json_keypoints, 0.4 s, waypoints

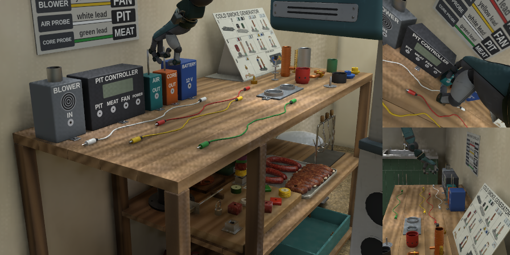R 591 140 964, 4 1 -100, 97 23 4, 14, tips 17 26 107, 17 68 107, 6 43 75. Base. Camera -510 832 1192, 78 -55 -30, -58 -81 -2
{"arm": {"points": [586.0, 139.4, 1083.4, 573.8, 136.4, 962.9, 607.3, 144.3, 964.2], "thumb": [16.9, 26.2, 106.6], "index": [17.4, 67.8, 107.5], "middle": [6.0, 43.4, 74.5]}, "base": [0.0, 0.0, 0.000]}

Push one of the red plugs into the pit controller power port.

{"arm": {"points": [583.4, 140.7, 985.7, 571.3, 137.8, 865.2, 604.6, 145.7, 866.5], "thumb": [16.9, 26.7, 106.8], "index": [16.6, 67.3, 108.0], "middle": [6.0, 43.4, 74.7]}, "base": [0.1, 0.0, 0.000]}
